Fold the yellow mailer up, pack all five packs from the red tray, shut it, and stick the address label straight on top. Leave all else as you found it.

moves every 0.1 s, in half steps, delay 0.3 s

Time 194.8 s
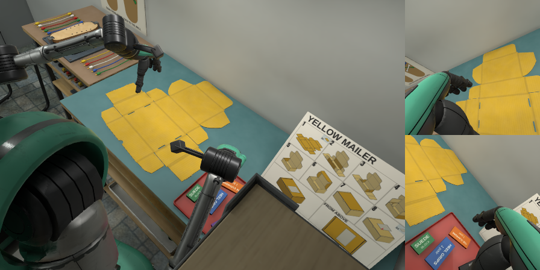C550 R526650347500600500539500592096t515488623i521606624m504606625r487607622l472604602e486638256 L471630417500600500462500408096t515512623i521394624m504394625r487393622l472396602e381612395

hold
B499502498
B497508493
B494515486
B490522479
B487529472
B486535467
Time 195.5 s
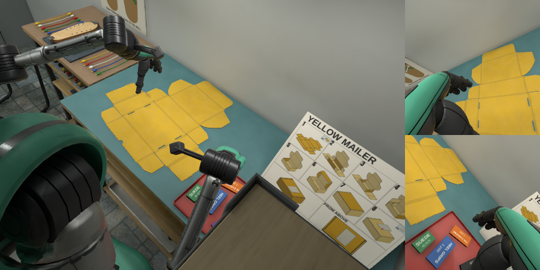C550 R525651345500600500540500592096t515488623i521606624m504606625r487607622l472604602e484638255 L471630416500600500460500408096t515512623i521394624m504394625r487393622l472396602e380612395

B484540463
B482544459
B482546456
R497498501 B482547455
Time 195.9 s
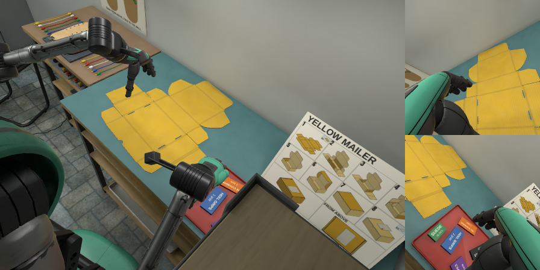C550 R513650335500600500548500588096t515488623i521606624m504606625r487607622l472604602e466638250 L465630410500600500452500412096t515512623i521394624m504394625r487393622l472396602e374612397

B481547456
B482546458
B483543460
B484538464
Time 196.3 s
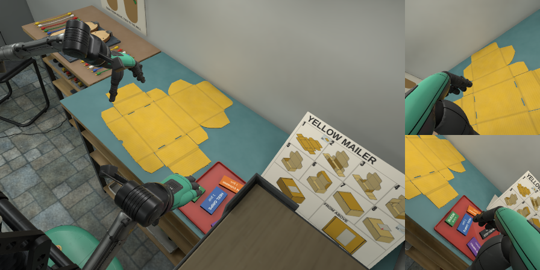C550 R494650322500600500559500581096t515488623i521606624m504606625r487607622l472604602e437638244 L456630403500600500441500419096t515512623i521394624m504394625r487393622l472396602e365612402

B486532469
B489526475
B492520481
B495512488
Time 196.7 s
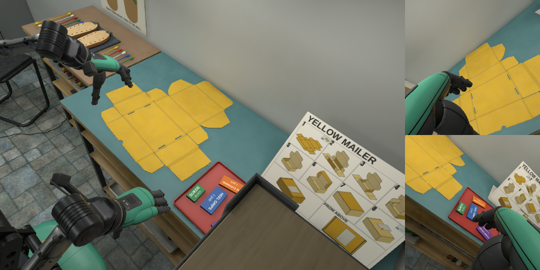C550 R475650313500600500568500574096t515488623i521606624m504606625r487607622l472604602e409638241 L447630397500600500432500426096t515512623i521394624m504394625r487393622l472396602e356612407

B498505495
hold
hold
hold
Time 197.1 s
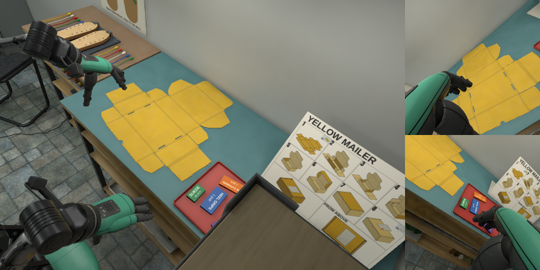C550 R467650310500600500571500570096t515488623i521606624m504606625r487607622l472604602e396638241 L443630395500600500429500430096t515512623i521394624m504394625r487393622l472396602e353612410

hold
hold
hold
hold
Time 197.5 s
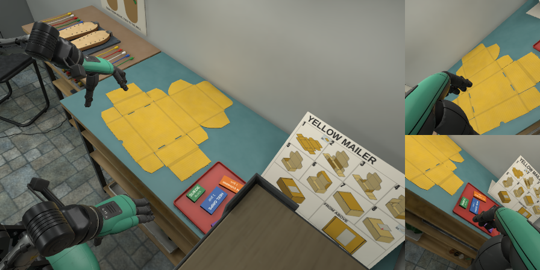C550 R468650310500600500571500570096t515488623i521606624m504606625r487607622l472604602e395638241 L444630395500600500429500430096t515512623i521394624m504394625r487393622l472396602e353612410

hold
hold
R500508500e501506498 L500508500e502518492
R498520499e501518498 L498520499e502540486
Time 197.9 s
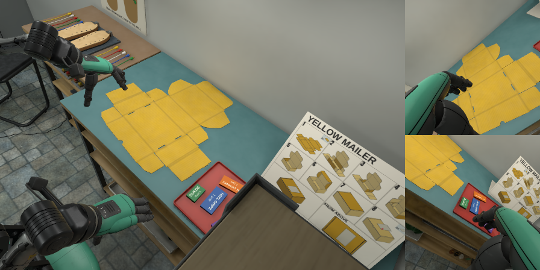C550 R468650310500600500571500570096t515488623i521606624m504606625r487607622l472604602e395638241 L444630395500600500429500430096t515512623i521394624m504394625r487393622l472396602e353612410

R498534499e501534498 L498536499e504558485
R500544500e501542498 L500546500e504566485
R502554501e499544498 L502556501e503572482
R500550500e498542499 L501550502500500500500e504566485
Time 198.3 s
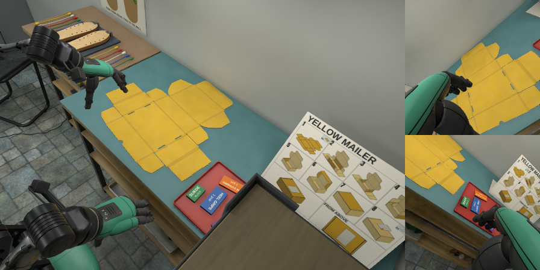C550 R468653310500600500571500570096t515488623i521606624m504606625r487607622l472604602e395639241 L444632395500600500429500430096t515512623i521394624m504394625r487393622l472396602e353615408

R500544500e500542500 L500544500e505558489
R500540500500500500500e502540501 L498538499e506554493
R500540500e502540501 L498540499e506554493
R498538499e502540501 L500540500e506554493
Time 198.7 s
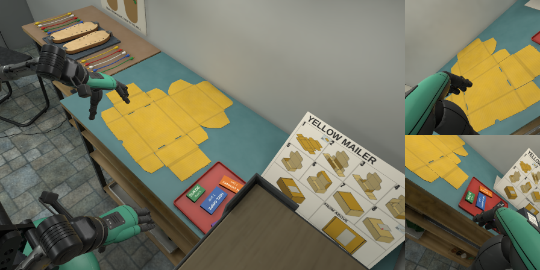C550 R468665310500600500571500570096t515488623i521606624m504606625r487607622l472604602e394648241 L444644395500600500429499430096t515512623i521394624m504394625r487393622l472396602e353630405

R500542500e500540500 L502542501e507556491
R500544500e499540502 L500544500e507556491
R500540500e499540502 L500542500e507556491
R500538500e499540502 L500538500e509556490
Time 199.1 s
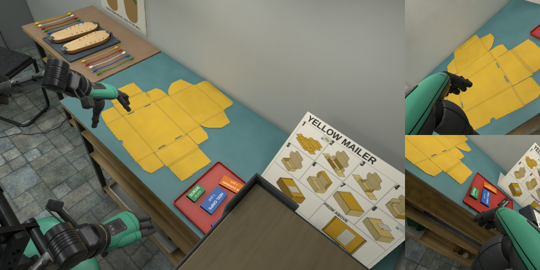C550 R468674310500600500571500570096t515488623i521606624m504606625r487607622l472604602e394657241 L444654395500600500429500430096t515512623i521394624m504394625r487393622l472396602e354642404

R500538500e500540500 L500538500e509556488
R498534499e502538501 L498532499e511556489
R500522500e506534502 L498520499e514548487
R500508500 Le510528486
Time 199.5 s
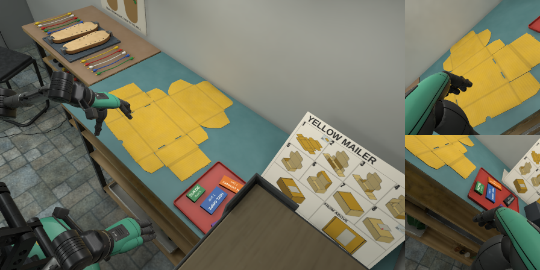C550 R468683310500600500571500570096t515488623i521606624m504606625r487607622l472604602e394666241 L444663395500600500429500430096t515512623i521394624m504394625r487393622l472396602e356655402

hold
hold
hold
hold
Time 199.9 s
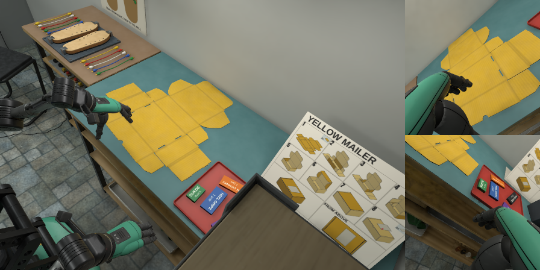C550 R468687310500600500571500570096t515488623i521606624m504606625r487607622l472604602e395673241 L444666395500600500429500430096t515512623i521394624m504394625r487393622l472396602e358665399

E501499
E516485
E540461
E562439
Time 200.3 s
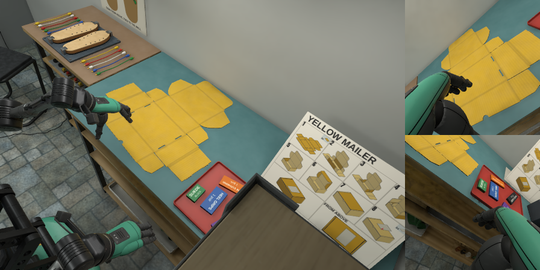C550 R468687310500600500571500570096t515488623i521606624m504606625r487607622l472604602e395673241 L444666395500600500429500430096t515512623i521394624m504394625r487393622l472396602e358664399

E567434
E549451
hold
hold
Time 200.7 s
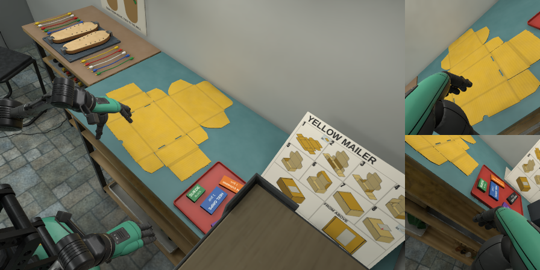C550 R468687310500600500571500570096t515488623i521606624m504606625r487607622l472604602e395673241 L444666395500600500429500430096t515512623i521394624m504394625r487393622l472396602e358664399

hold
hold
hold
hold
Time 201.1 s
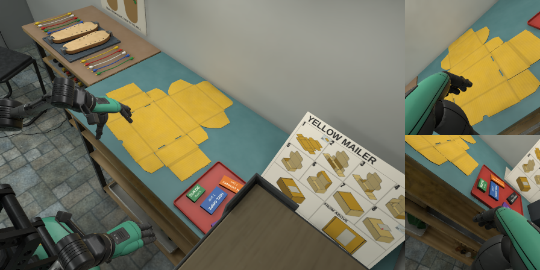C550 R468687310500600500571500570096t515488623i521606624m504606625r487607622l472604602e395673241 L444666395500600500429500430096t515512623i521394624m504394625r487393622l472396602e358664399

R518498538t500502501i500498501m500498500r500498500l500499501 L496508536e485488535
R536498578497502501500t500507501i500493501m500492500r500492500l500495503 L494514572499502502500e466472571
R546498596t500511501i500489501m500488500r500488500l500492504 L493518593498502503500e461462584
R546500598497502501500t500507500i500494500m500489500r500490500l501492504 L493516596496502502500e460458577
R546500596497502501500t500505500i500496500m500495500r500495500l500498501 L490514593496502502500e463472555
R543496592497502501500t500504500i500498500m500499500r500498500l500498501 L488512590497502501500e467484533
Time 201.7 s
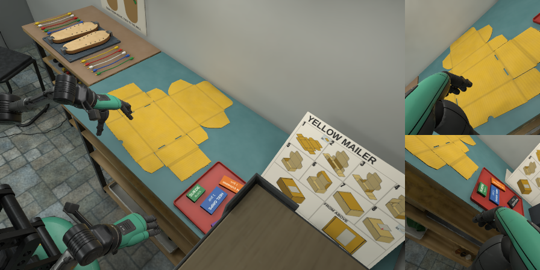C550 R472687317499600499572501570096t515491624i521602625m504603625r488604622l472603603e405673244 L443668402499600500428499430096t515512623i521394624m504394625r487393622l472396602e355662406

R541492592497502501500t500511501i500494501m500498500l500498501 L489518583497502501500
R538490596498502499500t500503500i500499500m500499500 L493520581499502502500
R542496598498502499500t500499500i500499500 L494520584499502502500
R546500596497502501500 L493518586499502502500
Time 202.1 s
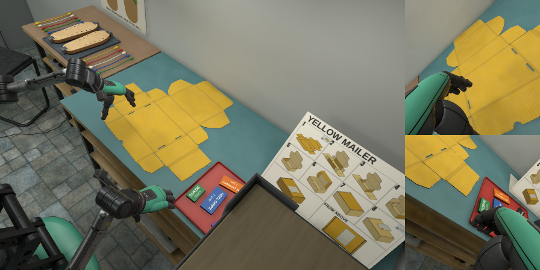C550 R482687338498600496573504569079t515500624i521594625m504593625r488594622l472596606e426672256 L442671422497600498427496432096t515512623i521394624m504394625r487393622l472396602e347655418

R547498594497502501500t500497500 L492518587499502502500
R546494596498502499500 L493516586499502502500
R541492595498502499500 L492514587497502501500
R540492594 L489514588499502502500
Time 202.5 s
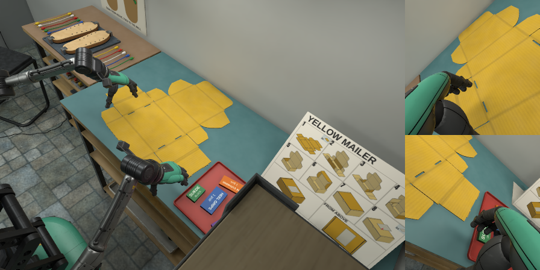C550 R491686358497600493574507567075t515502624i521592626m504592625r488593622l472594607e439670276 L440675440495600496426494433096t515512623i521394624m504394625r487393622l472396602e344653422

R540494594498502499500 L488516585499500502500
R540496594498502499500 L490514582499500502500
R539498591498502499500 L492518583499502502500
R536504585498502499500 L495526578499502502500
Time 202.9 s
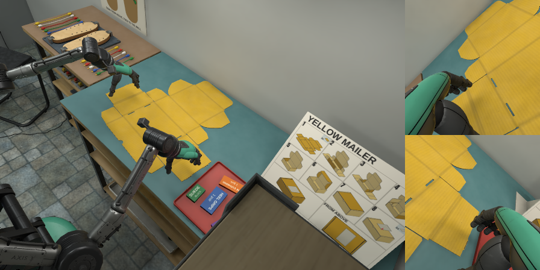C550 R501685377496599491574509566076t515501625i521592626m504592625r488593622l472594607e445664297 L439679459493600494425491434096t515512623i521394624m504394625r487393622l472396602e344649424

R532536561 L508552558
R528566537 L520572532
R518554516 L517554511
R506520506 L508518503
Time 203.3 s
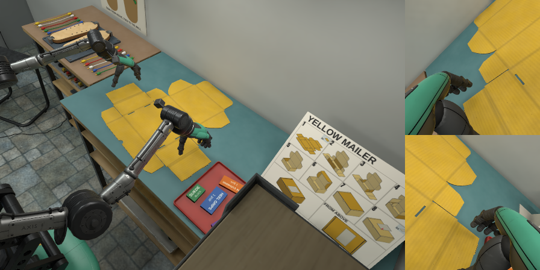C550 R510685396494599488575512564076t515501625i521592626m504592625r488593622l472594607e447651318 L437683477491599492425488435096t515512623i521394624m504394625r487393622l472396602e349642425

hold
hold
hold
hold
